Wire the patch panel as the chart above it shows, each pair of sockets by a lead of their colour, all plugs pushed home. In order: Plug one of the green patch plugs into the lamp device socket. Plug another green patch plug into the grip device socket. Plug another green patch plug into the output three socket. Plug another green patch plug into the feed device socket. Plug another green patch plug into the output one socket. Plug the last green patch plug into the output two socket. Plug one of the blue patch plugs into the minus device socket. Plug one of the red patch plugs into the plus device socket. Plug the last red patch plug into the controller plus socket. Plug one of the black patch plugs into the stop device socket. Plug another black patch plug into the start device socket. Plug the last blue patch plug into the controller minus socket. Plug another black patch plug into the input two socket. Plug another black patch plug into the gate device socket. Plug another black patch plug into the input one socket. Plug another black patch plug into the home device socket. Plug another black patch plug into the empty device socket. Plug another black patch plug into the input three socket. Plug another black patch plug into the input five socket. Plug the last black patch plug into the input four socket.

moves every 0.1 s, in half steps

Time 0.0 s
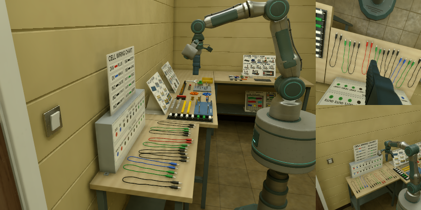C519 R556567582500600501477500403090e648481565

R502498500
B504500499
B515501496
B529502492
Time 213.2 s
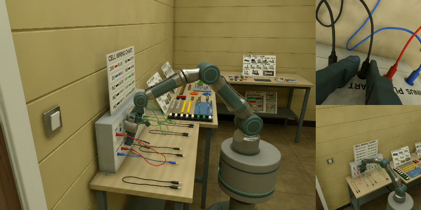C519 R463653533473595487485483403017e570558557

R532458498500482498500
R548450493498462498500
R559456488495444497505
R563466487496436494500
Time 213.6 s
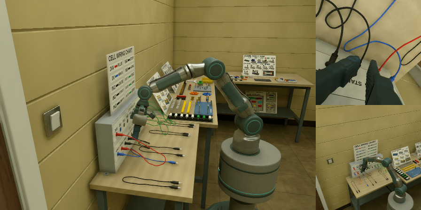C519 R474644531480595478516481403017e576553559

R561472485496432494500
R558476484497432493500
R557478486496432492497
R556480488497432492500
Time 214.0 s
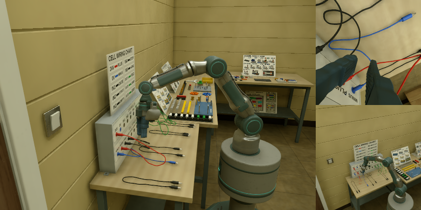C519 R485639528497595470560478423022e579551560

R554482488498432492500
R553484488501432493500
R551488489501434493500
R551488491501434492500
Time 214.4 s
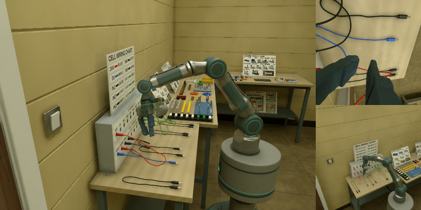C519 R496636525515595474588475460019e578552559

R552490493502432492500
R550492494503432492500
R550494492505434494500
R547500493505434495500
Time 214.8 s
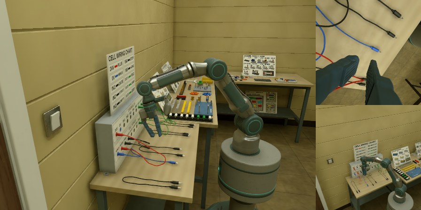C519 R506635523529595488596471507019e577553555

R548506492506434494500
R545516490505434494500
R541524488505434497500
R536530489507434498500
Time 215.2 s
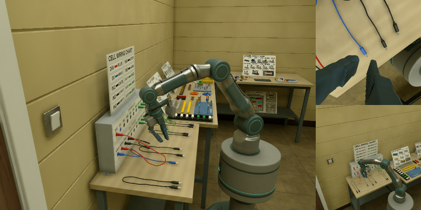C519 R516640521534594507580467550019e579553549

R528538489507434499500
R521546490506434499500
R515552492506434500500
R512560492506436500500
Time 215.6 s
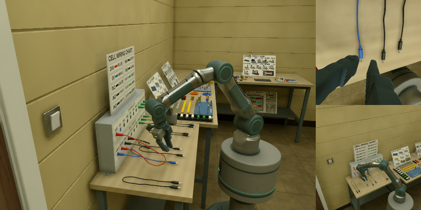C519 R520651518526593527546464581019e581554542

R510566493506442501500
R509562500504462503500
R508548508501482502500
R505526509
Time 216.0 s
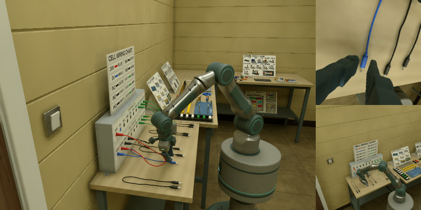C519 R521663519518592534526462589019e581555537

hold
hold
hold
R506508511501500502500
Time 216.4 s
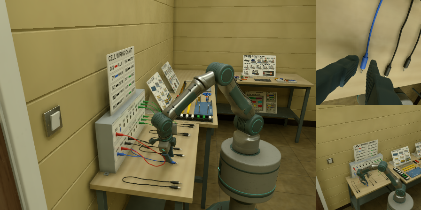C519 R521664519518592534526462589019e580555537

R509520520
R509526520
R505524515
R505522509
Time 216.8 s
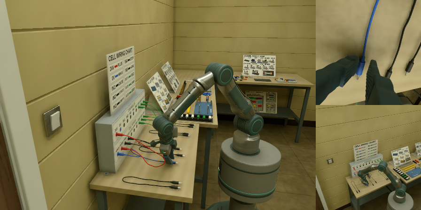C519 R522670522518592534526462589019e580556538

R504520505500500500494
R503516501
R503512501500500500491
R503510501
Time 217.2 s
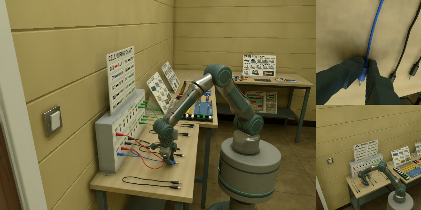C519 R522673523518592535526462589010e578557537

R503508501
R503508501
R503508501500500500497
R503510501
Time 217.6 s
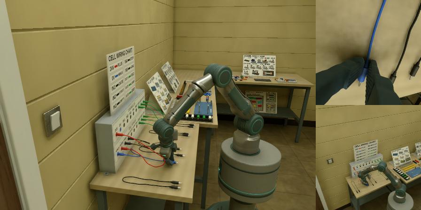C519 R522673523517592535526461588009e578557537

R503510501498500501495
hold
R503508501
R503506501
R503504501
R502492499
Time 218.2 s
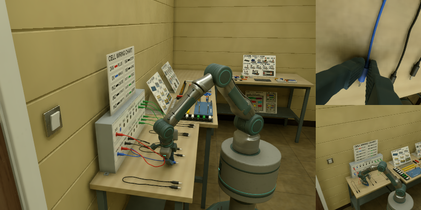C519 R522673523517592535526462589008e578557537

R501478497
R501460496
R503454495
R501468496
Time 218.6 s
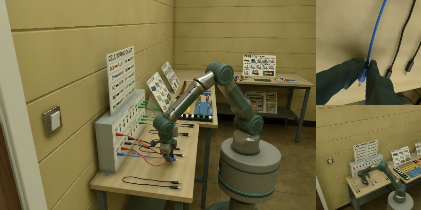C519 R522667522517592534526463589009e581555538

R502488499
hold
hold
hold
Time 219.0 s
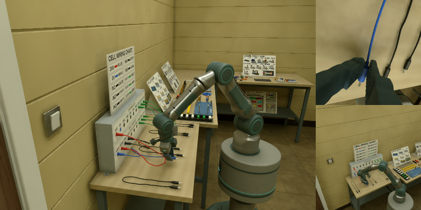C519 R522666521517592534526462589008e581555538

R503472497500512500500
R508448491498526501500
R528440488496546501500
R544448490496560502500
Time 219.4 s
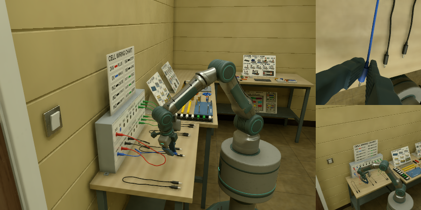C519 R525657519524593528548464580009e583552540

R526448493496566502500
R496446495496568501500
R475452499496568501500
R467458501497568503500
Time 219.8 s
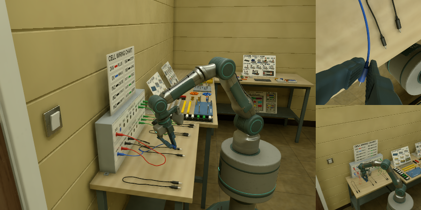C519 R523646518532594511581467548009e584550546

R466462502497566505500
R464464501497566505500
R464468501498566506500
R465470501499566506500
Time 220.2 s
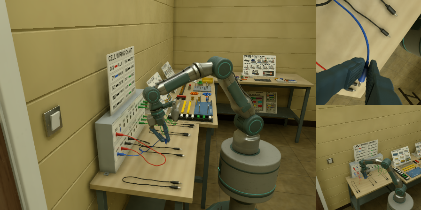C519 R515639518530595494595470503008e582550550

R464470499500566506500
R462470500500568506500
R462470501501568506500
R461470502502566506500
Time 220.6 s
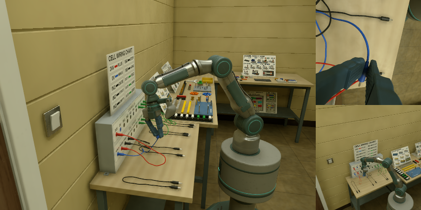C519 R506633518520596482586474456008e583549554

R459472501502566504500
R454474502502566503500
R451474503504568505500
R452474504504568504500
